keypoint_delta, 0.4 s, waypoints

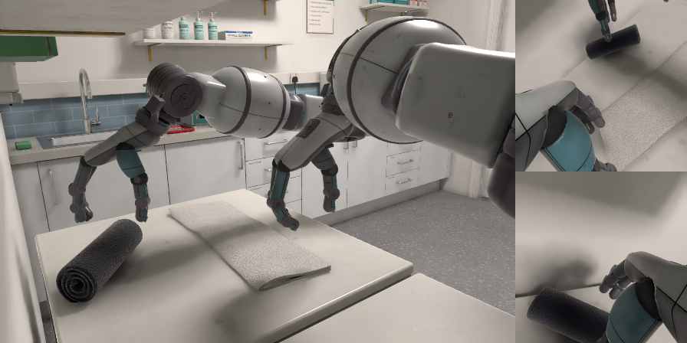R -275 240 653, -2 98 -20, -100 -1 8, 90, tips 21 3 153, 30 113 155, 6 113 155. L 82 238 629, 14 99 5, 91 -14 38, 60, tips 21 -18 153, 30 -98 155, 5 -98 155. Camera 1200, -1 26 97, 100 3 0

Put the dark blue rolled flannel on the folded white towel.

R489500478497499493498500504t500500500i500499500m500500500 L500500500505500501497501498t500500500i500500500m500500500
